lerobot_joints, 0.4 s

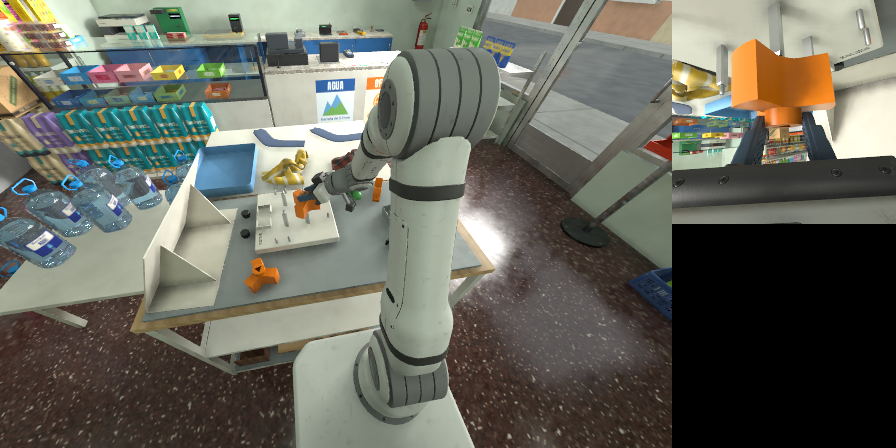R joints 2 19 123 89 44 48, 586 135 186, 46 68 -57, -83 56 0, 37. Torso joints 509. Base. Camera 1 136 678, 66 -12 -74, -18 -98 0
{"j1.pos": 2.3, "j2.pos": 19.2, "j3.pos": 123.2, "j4.pos": 89.4, "j5.pos": 44.1, "j6.pos": 47.9, "grip.pos": 34, "t1.pos": 508.9, "forward.pos": 0.0, "left.pos": 0.0, "turn_left.pos": 0.0}

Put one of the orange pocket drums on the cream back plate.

{"j1.pos": 2.3, "j2.pos": 20.3, "j3.pos": 123.6, "j4.pos": 91.0, "j5.pos": 44.2, "j6.pos": 45.7, "grip.pos": 21, "t1.pos": 509.0, "forward.pos": 0.0, "left.pos": -0.1, "turn_left.pos": 0.0}
